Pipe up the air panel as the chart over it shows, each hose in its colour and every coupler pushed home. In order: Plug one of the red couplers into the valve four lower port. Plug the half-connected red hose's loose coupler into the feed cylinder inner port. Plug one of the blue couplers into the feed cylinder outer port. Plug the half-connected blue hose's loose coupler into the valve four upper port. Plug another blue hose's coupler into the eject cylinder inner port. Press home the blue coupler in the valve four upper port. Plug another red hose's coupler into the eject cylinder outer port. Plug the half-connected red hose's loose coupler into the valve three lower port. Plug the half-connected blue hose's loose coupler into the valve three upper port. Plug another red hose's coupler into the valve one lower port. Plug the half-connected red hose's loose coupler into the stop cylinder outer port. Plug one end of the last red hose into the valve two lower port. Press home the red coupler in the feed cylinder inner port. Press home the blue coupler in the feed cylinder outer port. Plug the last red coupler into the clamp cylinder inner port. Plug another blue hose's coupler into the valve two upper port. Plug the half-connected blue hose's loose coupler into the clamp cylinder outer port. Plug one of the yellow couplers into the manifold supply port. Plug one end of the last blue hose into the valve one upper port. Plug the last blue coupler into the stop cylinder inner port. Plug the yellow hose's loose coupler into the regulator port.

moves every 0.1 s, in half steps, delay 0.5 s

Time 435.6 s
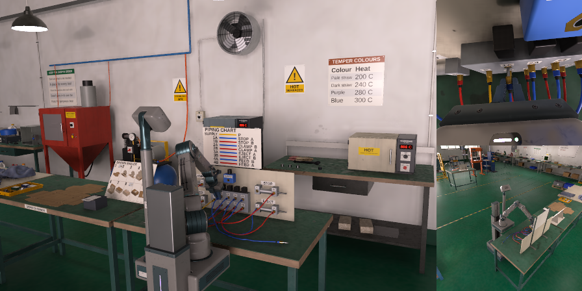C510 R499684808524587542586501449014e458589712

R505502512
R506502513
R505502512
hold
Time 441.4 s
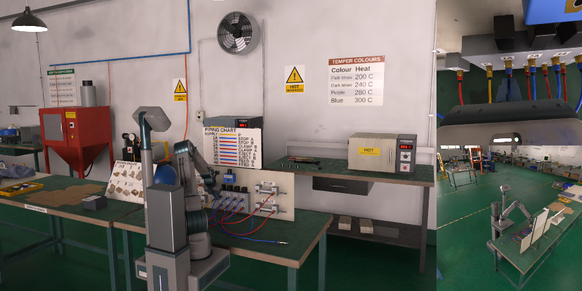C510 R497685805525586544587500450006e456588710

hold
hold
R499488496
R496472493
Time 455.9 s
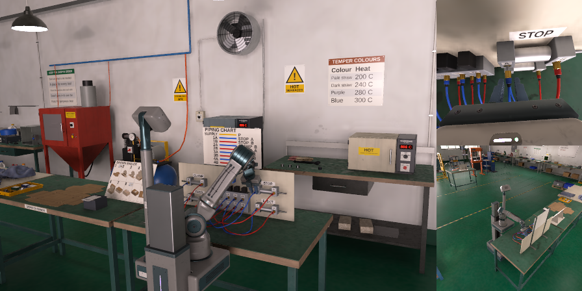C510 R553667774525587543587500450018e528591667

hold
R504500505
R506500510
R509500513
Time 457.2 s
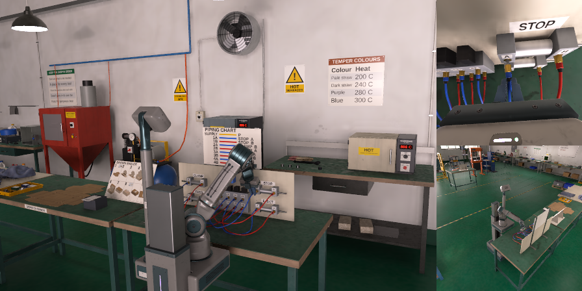C510 R552669772524587543586501450010e527589666

hold
hold
R505498509
R503498503
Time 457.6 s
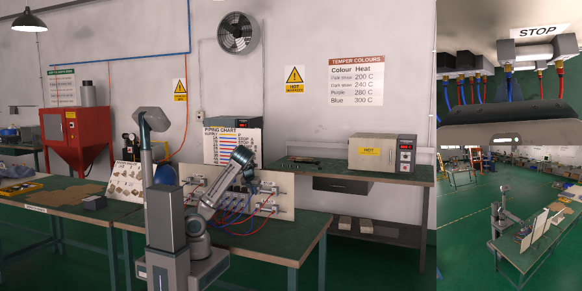C510 R553669775524587542586501449010e528591668

R497498497
R493496492503500497495
R492498491502500499495
R495498494500500500491
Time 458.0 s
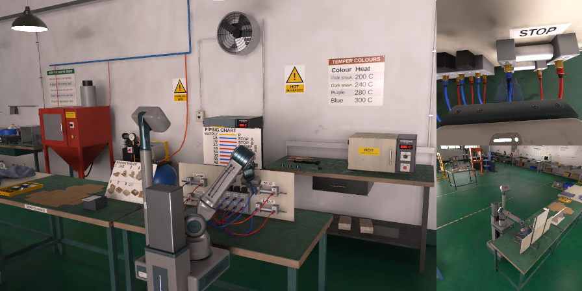C510 R553669775524588542586501450010e529592668

hold
hold
R497498497
R496498493
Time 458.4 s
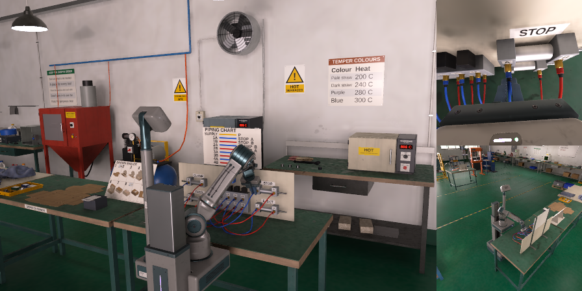C510 R553668774525587543586500450009e527590667

R495498491
R493498492
R495498494
hold
hold
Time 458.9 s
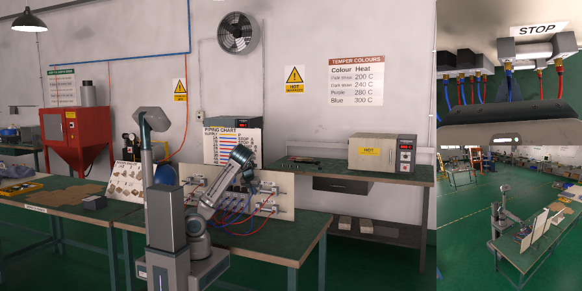C510 R552668774525587543586500450007e527590666

R496496495500500500521
R497496497
hold
R501500502
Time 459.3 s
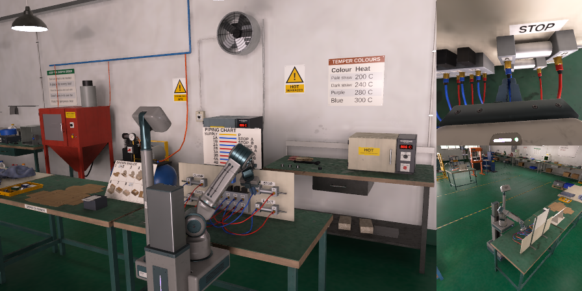C510 R552668773525587543586500450006e526589666

hold
hold
hold
R496488498
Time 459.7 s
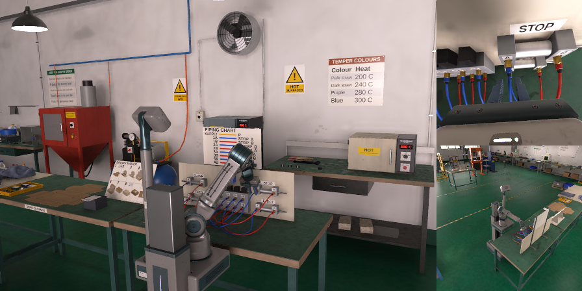C510 R552668773525587543586500450027e526589665

R493472495
R488452489500498500500
R481438484500496500500
R465426477500494500500
R445420473500492500500
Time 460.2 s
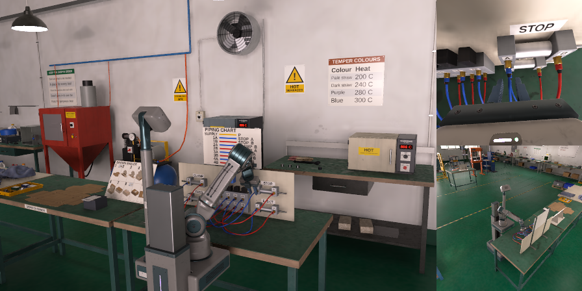C510 R552668773525587543586500450027e526589665

R427432470498488501500e465478453
R414448471498482501504
R407464477500478500500
R398472482500474500500
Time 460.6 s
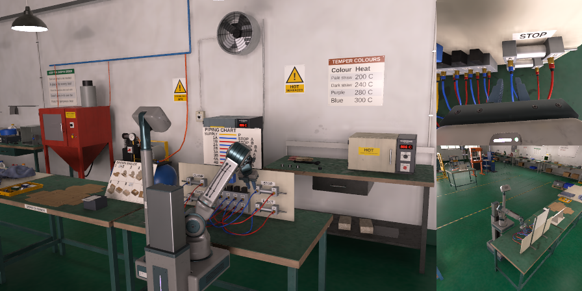C510 R548657770524587544587500451027e523586661

R393482492498470501500e506504479
R394490499498468501500
R393498505500466500500
R389504508500466500500e512504514
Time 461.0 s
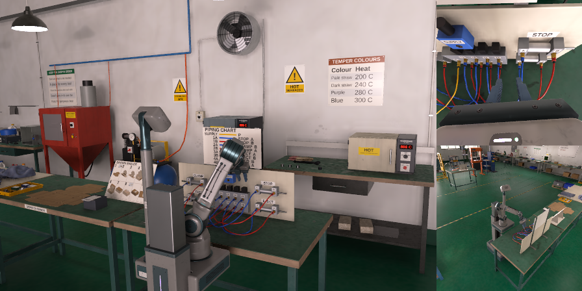C510 R533644764519587546592501460031e515582652

R389506509500466503500
R389508508500468503500
R390510510501466502500e503500534
R390512513500466500504
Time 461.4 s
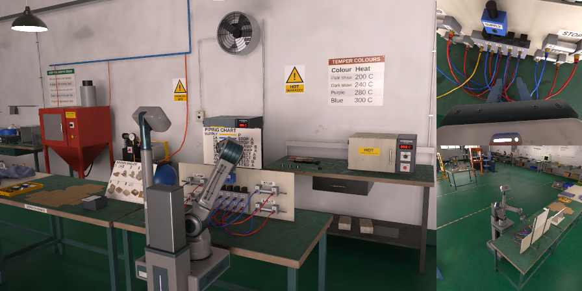C510 R511640763510587549598500480031e514581648

R395516516498466501500e503502553
R397516518500464500500
R397516515500464500500
R397516509501464502500e495506559
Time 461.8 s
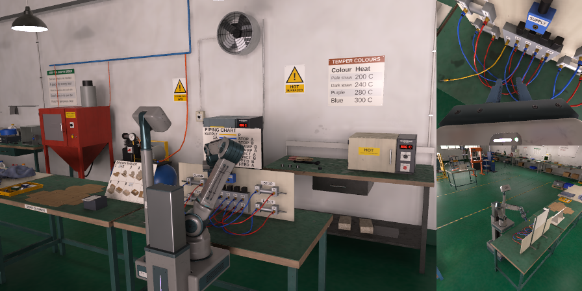C510 R488642764498587550600500504031e515581651

R396516508500464503500
R403518507498466501500
R436510505500478500503e472492532
Re461480494
